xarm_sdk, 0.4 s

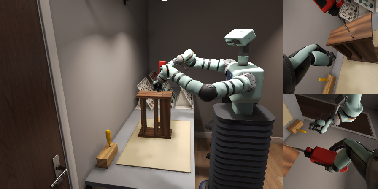R 532 70 545, 83 -22 -51, 34 93 16, 36, tips 0 13 103, 18 60 106, 5 64 106. L 557 199 408, 4 -3 -100, -77 64 -5, 0, tips 29 -54 86, 17 -35 53, 5 -33 53. Base. Camera 370 1484 821, 21 -93 -31, -98 -21 -4
right.set_servo_cartesian([531.7, 69.7, 544.8, 163.0, 57.6, 145.2])
right.set_gripper_position(378)
right.move_thumb(0.3, 13.2, 102.8)
right.move_index(17.9, 59.7, 105.6)
right.move_middle(4.9, 63.6, 105.5)
left.set_servo_cartesian([556.8, 198.9, 408.3, -177.2, 0.2, -129.6])
left.set_gripper_position(0)
left.move_thumb(28.7, -54.1, 86.0)
left.move_index(16.9, -35.2, 53.4)
left.move_middle(4.6, -33.5, 53.4)
base.move(0.0, 0.0, 0.0)

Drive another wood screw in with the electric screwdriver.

right.set_servo_cartesian([530.5, 73.2, 539.6, 163.1, 57.6, 145.3])
right.set_gripper_position(222)
right.move_thumb(5.4, 34.7, 98.5)
right.move_index(17.0, 45.7, 101.6)
right.move_middle(4.5, 57.4, 103.7)
left.set_servo_cartesian([556.8, 198.8, 408.2, -177.2, 0.3, -129.6])
left.move_thumb(28.7, -54.5, 85.9)
left.move_index(17.4, -35.4, 53.9)
left.move_middle(4.6, -33.5, 53.3)
